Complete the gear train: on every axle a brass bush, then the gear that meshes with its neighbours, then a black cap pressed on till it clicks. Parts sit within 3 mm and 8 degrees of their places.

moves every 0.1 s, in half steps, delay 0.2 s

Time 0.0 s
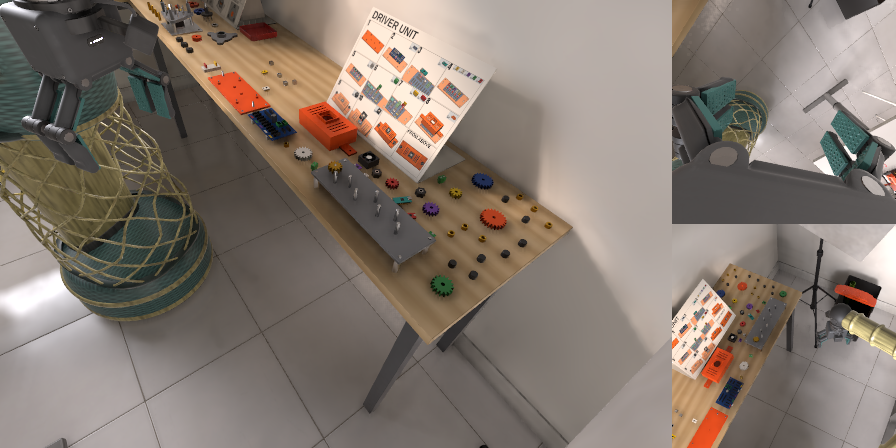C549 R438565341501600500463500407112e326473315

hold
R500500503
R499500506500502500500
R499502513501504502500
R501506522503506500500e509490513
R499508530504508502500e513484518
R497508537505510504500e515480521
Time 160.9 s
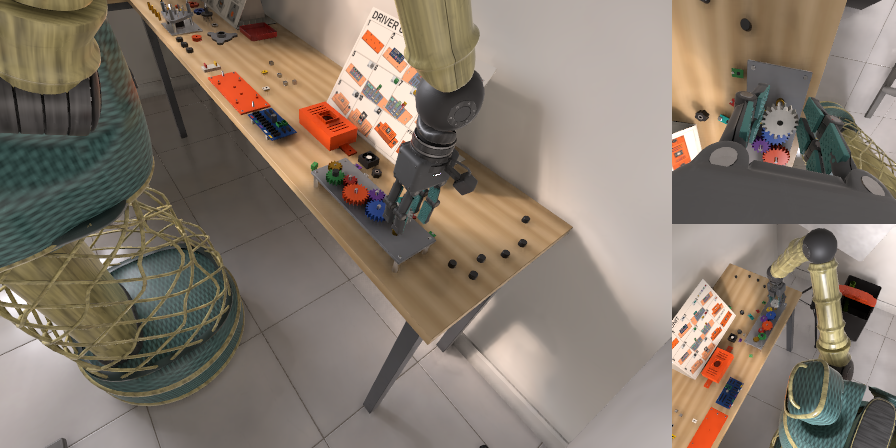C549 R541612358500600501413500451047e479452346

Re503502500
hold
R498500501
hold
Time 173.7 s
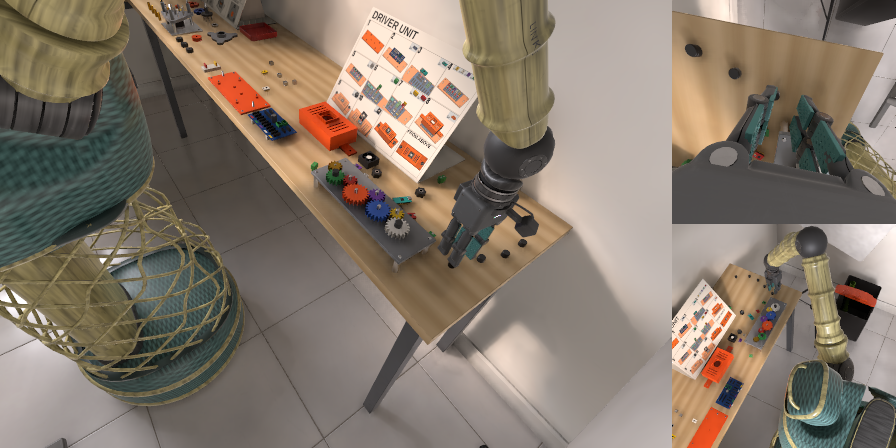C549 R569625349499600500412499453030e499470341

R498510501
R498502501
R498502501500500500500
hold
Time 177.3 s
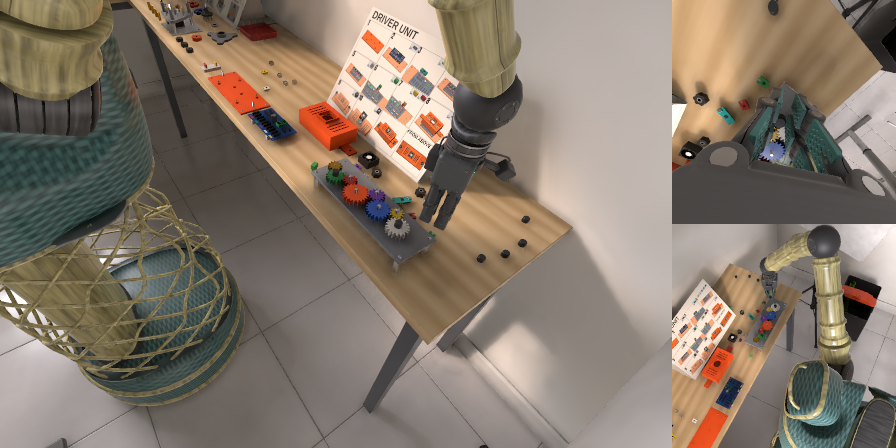C549 R554611361500600500450500414015e486459337

R462492530501474502500e485490496
R480518517501484502500
R495524506
R498514501
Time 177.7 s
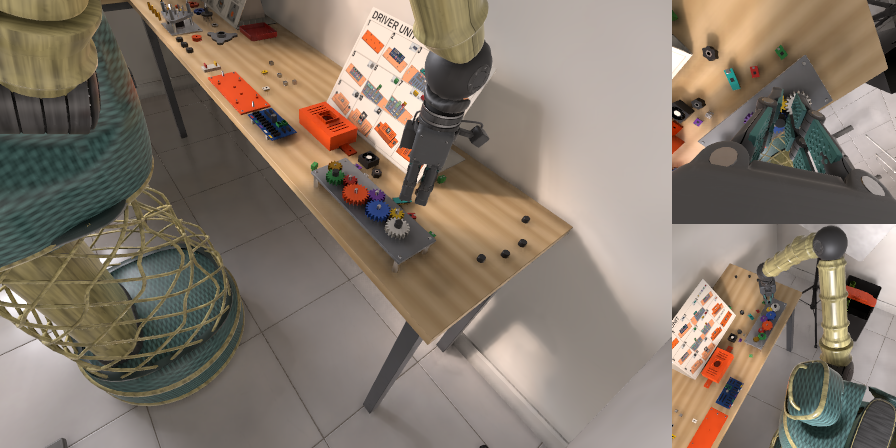C549 R544606369500600500470500405015e479453336

hold
R497500502
hold
hold
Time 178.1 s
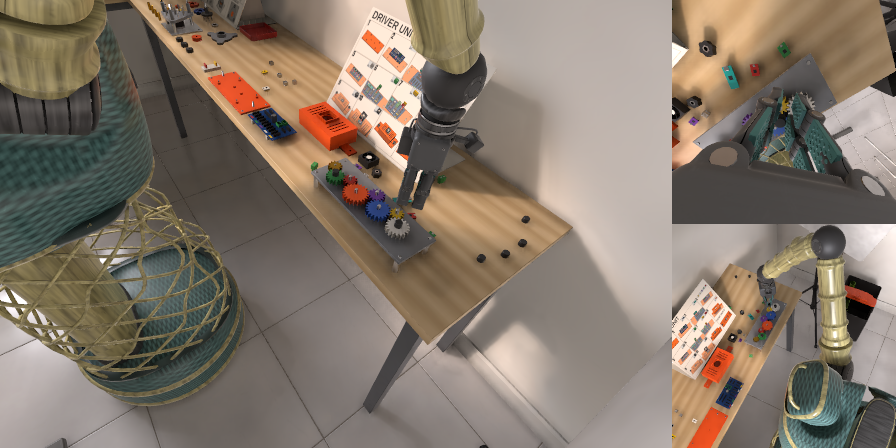C549 R544609369500600500471500404015e481455336

R500498500
hold
hold
hold
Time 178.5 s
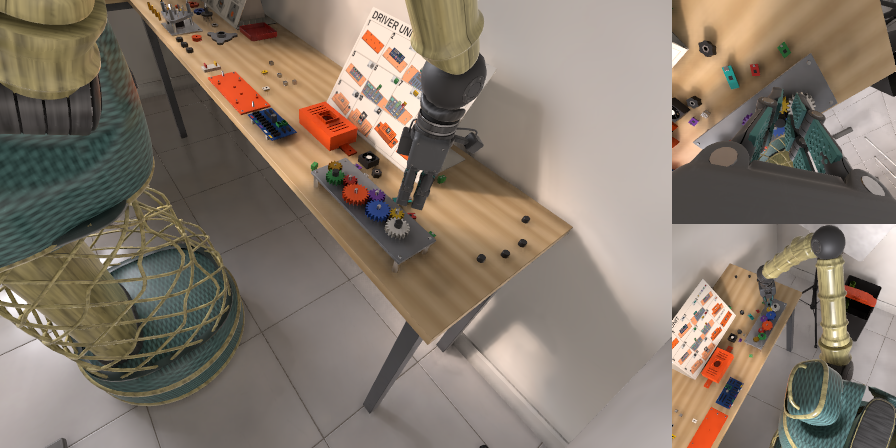C549 R544609369500600500471500404015e481455336

R501514502
R500526503
R500530503499500498500
R498522501
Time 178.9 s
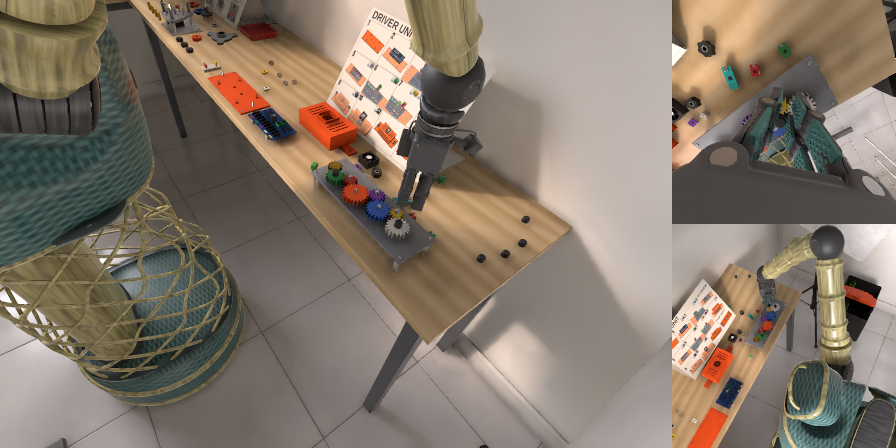C549 R544611369500600500471500404015e482455336

R498510501
hold
R500500500
hold
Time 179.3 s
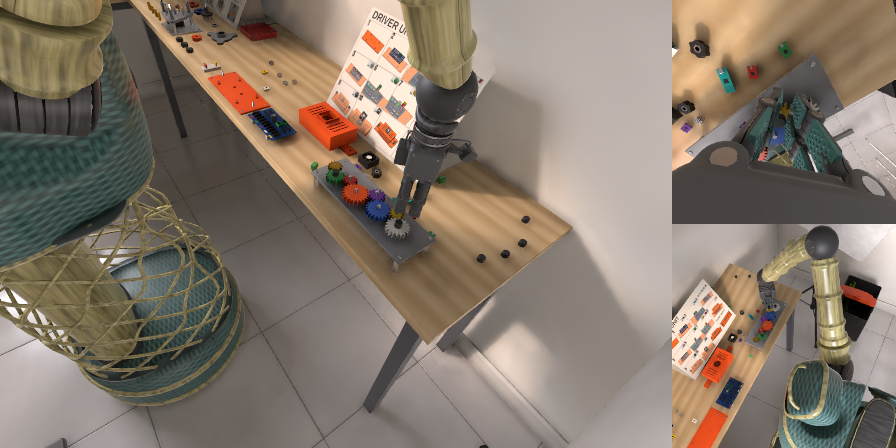C549 R544615370500600500471500404015e485457339

hold
R498504501
R498510501
R500512500
R500514500
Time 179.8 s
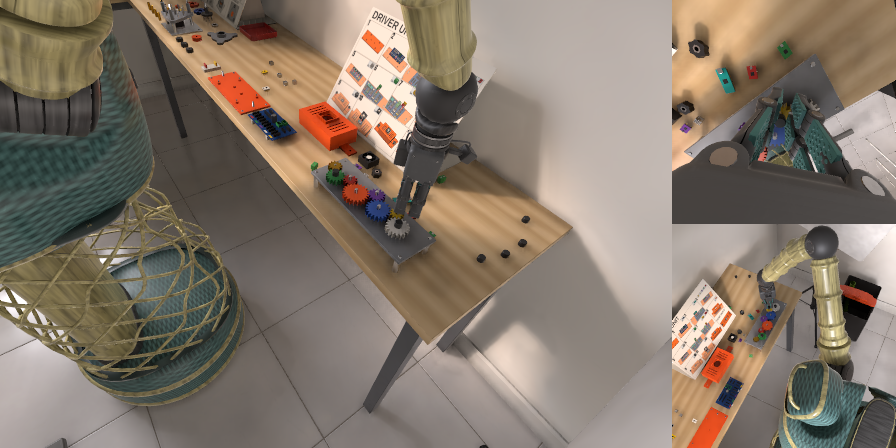C549 R544616370500600500471500404015e485457339

R500514500
R498512501
hold
hold
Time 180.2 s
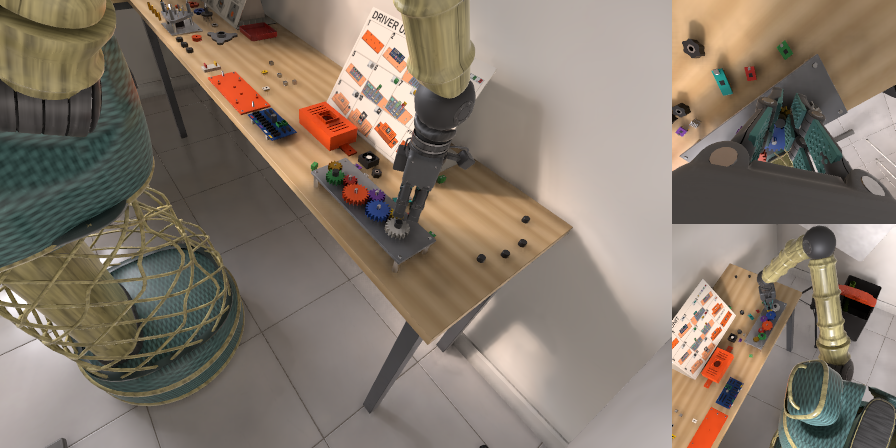C549 R544619370500600500471500404015e488459340

R498502501
R498494501
hold
hold
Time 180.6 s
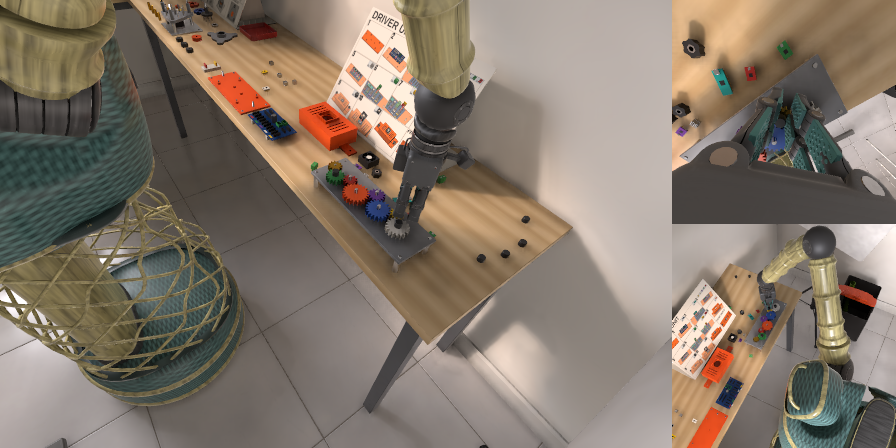C549 R544619370500600500471500404015e487459340

R498494501500500500510
R498494501501500502507
hold
R500498500
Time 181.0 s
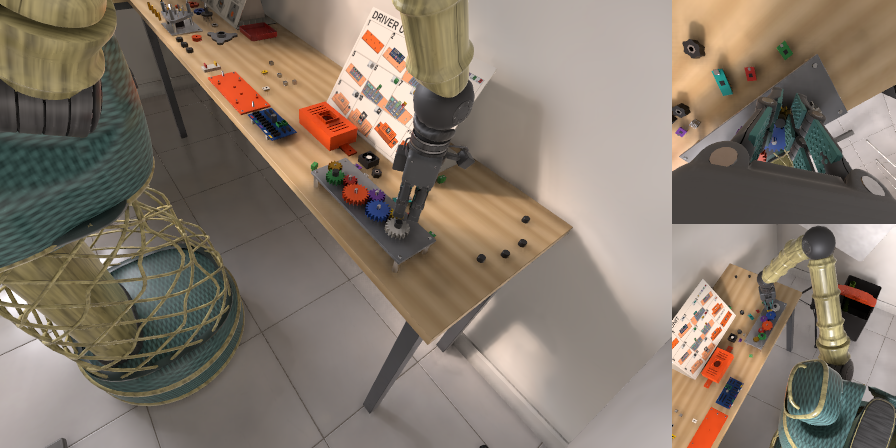C549 R544618370501600500471500404021e487458341

hold
hold
hold
R503486498500506500500e494494495
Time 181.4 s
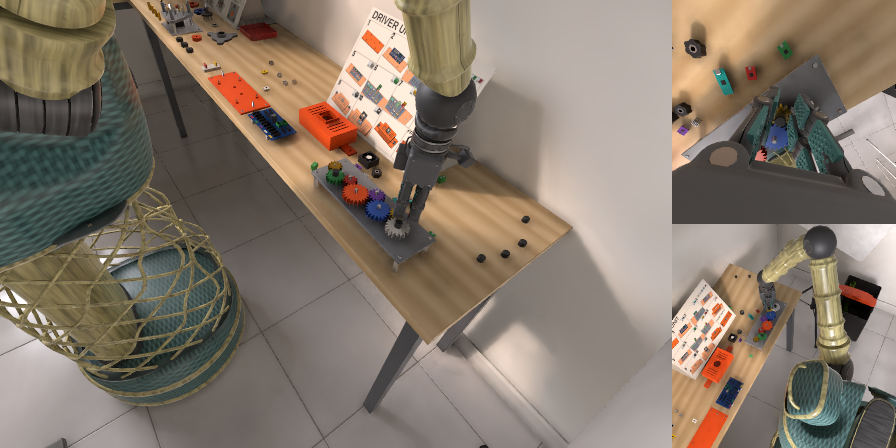C549 R544618370500600500471500404022e487459340

R515474494500516500503e488492494
R540482483500534500500e504502505
R563502472499554498500e525516517
R577516467500564500500
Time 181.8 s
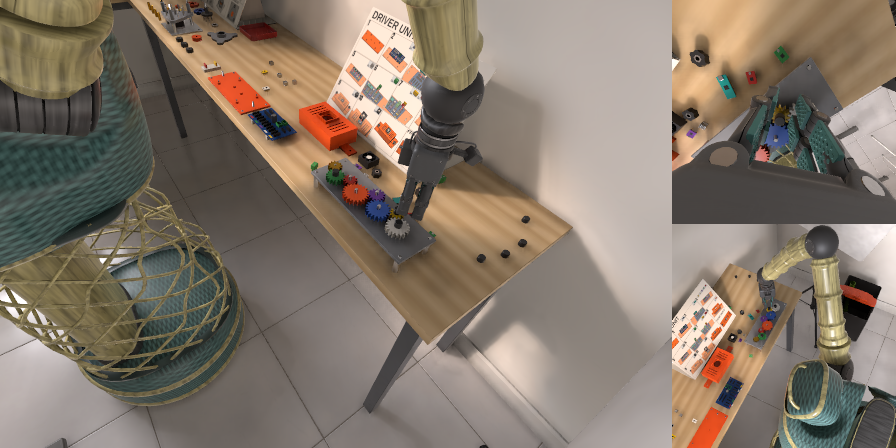C549 R546614369500600500463500407025e486457339

R577522467500566500503
R577522467499566498500
R577522469499564498500
R575524471499564498500
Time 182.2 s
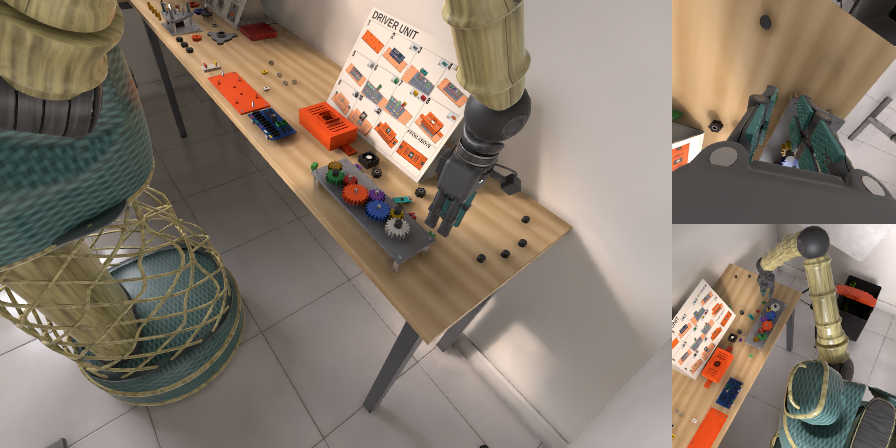C549 R563618361499600500425500434028e493463343

R573528467499566498504e545546524
R569532470500562497500e544548520
R560534474500556497500e542548524
R538534485499538498500
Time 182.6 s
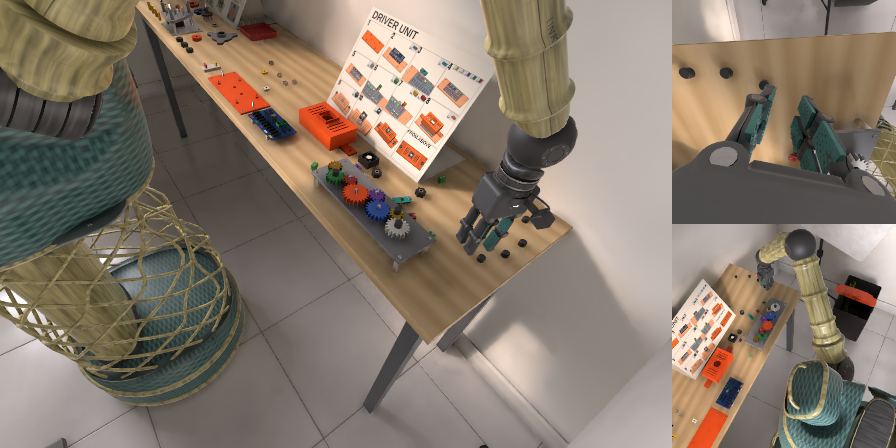C549 R579624354499600500402499478032e503472350

R514530495499520498500
R502520499
R497510500
hold
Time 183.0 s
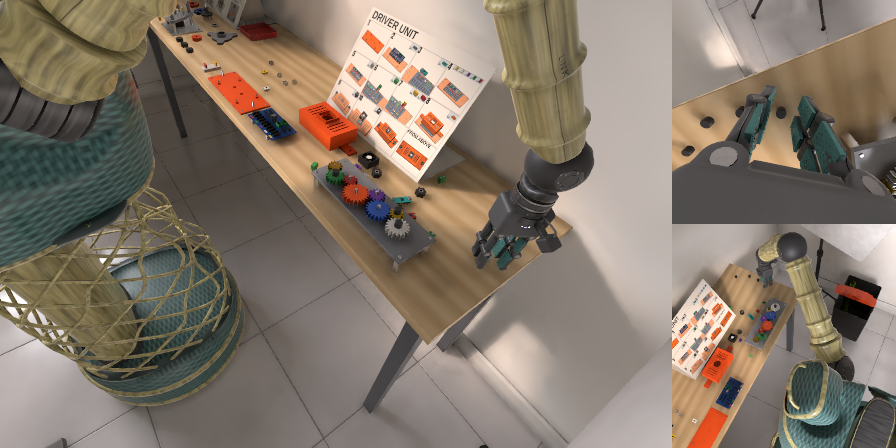C549 R587631351499600500400499503032e510480354

R498500501
hold
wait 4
R498508501
R497516500
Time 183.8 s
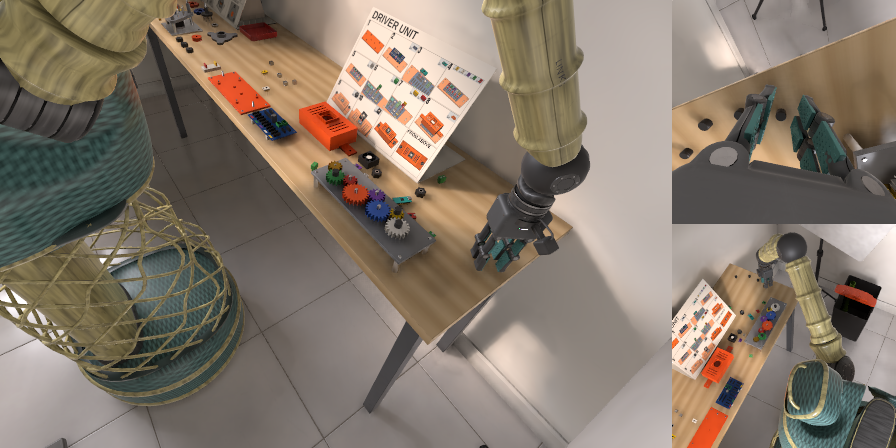C549 R586632351500600500400500503032e511481354

R497518500
R498514501
R498506501
hold
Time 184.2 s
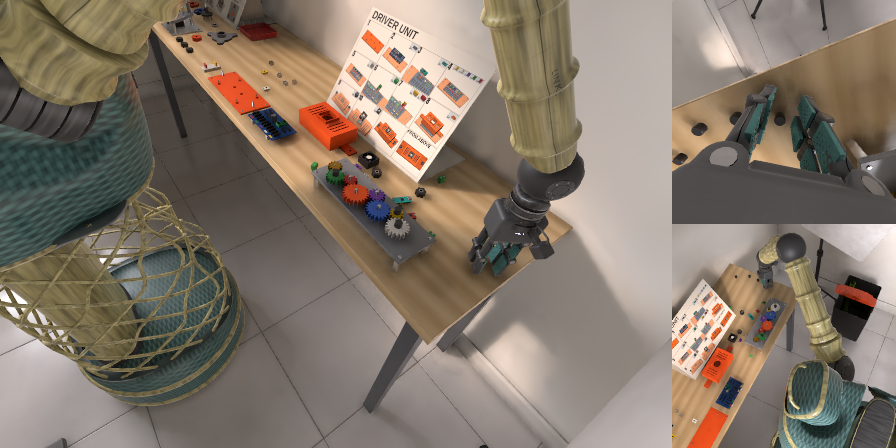C549 R586635351500600500400500503032e512483354

R500498500500500500468
hold
hold
hold
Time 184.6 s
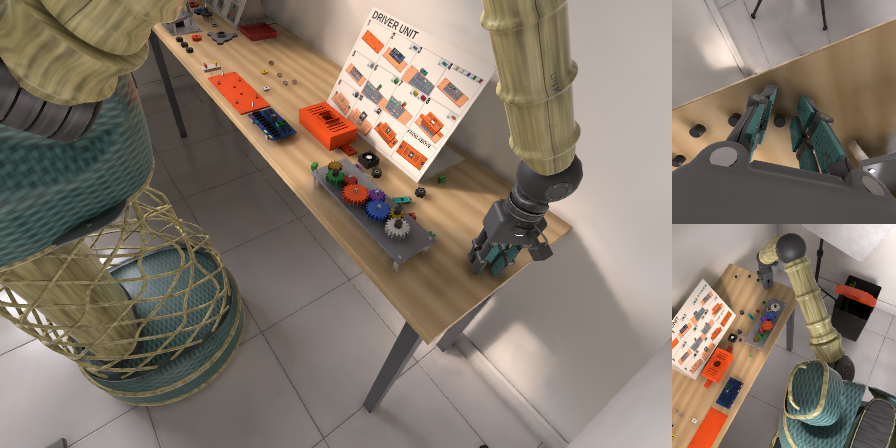C549 R586636351500600500400500503022e512483354

R498498501
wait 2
R492480503
R480460507
R450446516
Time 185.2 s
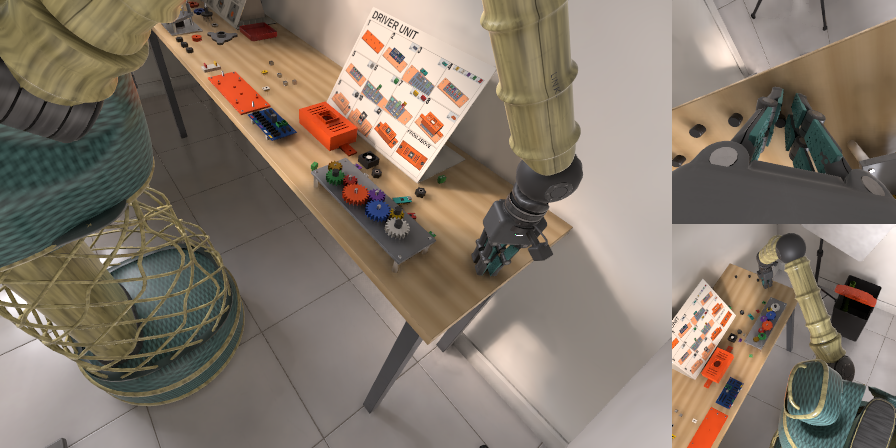C549 R586636351500600500400500503015e512483354

R423442523
R407444528e437428511
R403448530
R403452530
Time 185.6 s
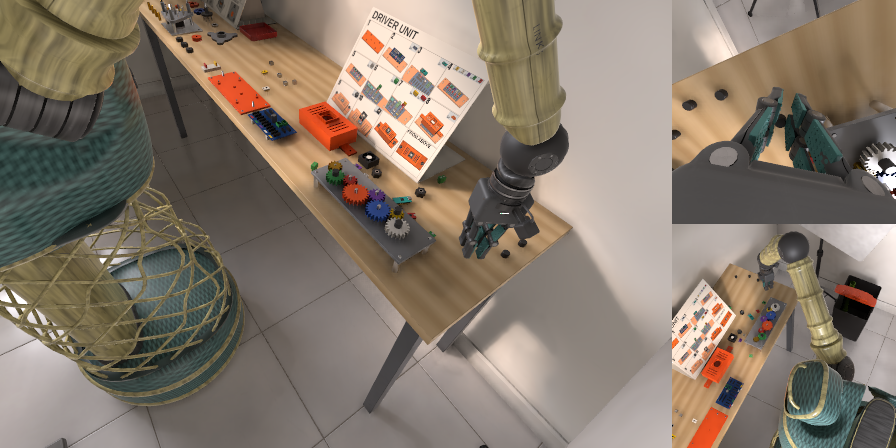C549 R574624355501600500400501503015e504472356

R403454530
R402454531
R402454531
R402458531
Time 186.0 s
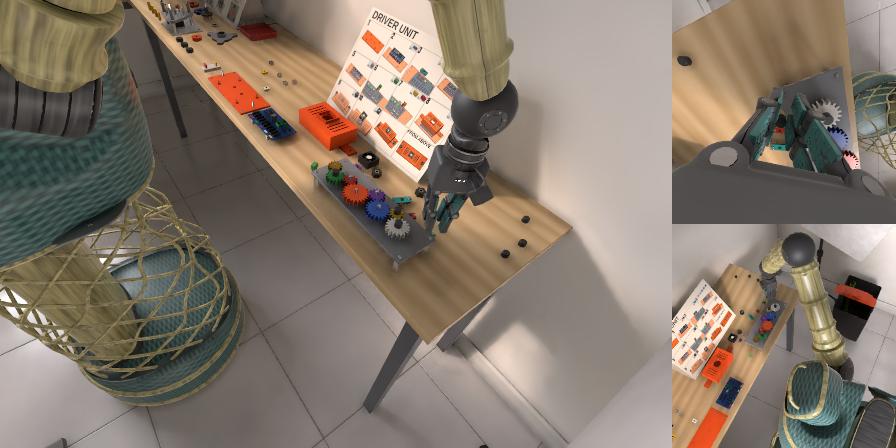C549 R553614361501600500400501502015e488458360

R408468530e431458510
R432492522e461478504
R464514511e495498504
R486520505e511506502
